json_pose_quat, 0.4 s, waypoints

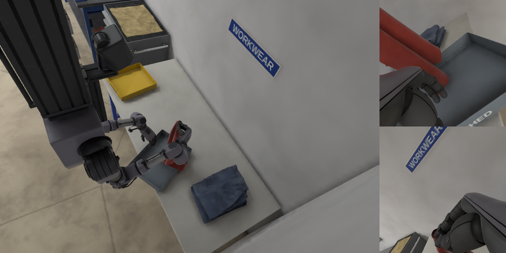R 519 -2 1280, -1 98 -17, 100 1 0, 0, tips 14 42 125, 21 50 126, 5 49 126, -11 47 122, -28 49 110. L 390 152 913, 0 0 -100, -45 89 0, 52, tips 15 -13 125, 23 -80 126, 5 -80 125, -14 -81 121, -35 -81 109. Base. Camera 24 -645 2415, 39 43 -81, 86 -49 16
{"right": {"position": [0.519, -0.002, 1.280], "rotation": [0.455, -0.539, -0.544, -0.454], "gripper": 0.000, "thumb": [0.014, 0.042, 0.125], "index": [0.021, 0.050, 0.126], "middle": [0.005, 0.049, 0.126], "ring": [-0.011, 0.047, 0.122], "little": [-0.028, 0.049, 0.110]}, "left": {"position": [0.390, 0.152, 0.913], "rotation": [0.000, -0.231, 0.973, -0.002], "gripper": 0.052, "thumb": [0.015, -0.013, 0.125], "index": [0.023, -0.080, 0.126], "middle": [0.005, -0.080, 0.125], "ring": [-0.014, -0.081, 0.121], "little": [-0.035, -0.081, 0.109]}, "base": [0.000, 0.000, 0.000]}

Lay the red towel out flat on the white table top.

{"right": {"rotation": [0.453, -0.541, -0.546, -0.452], "thumb": [0.020, 0.080, 0.104], "index": [0.019, 0.028, 0.115], "middle": [0.005, 0.038, 0.119], "ring": [-0.011, 0.048, 0.122], "little": [-0.029, 0.049, 0.110]}, "left": {"position": [0.391, 0.152, 0.905], "gripper": 0.042, "thumb": [0.015, -0.021, 0.124], "index": [0.023, -0.072, 0.125], "middle": [0.005, -0.076, 0.125], "ring": [-0.014, -0.075, 0.122], "little": [-0.034, -0.075, 0.109]}}
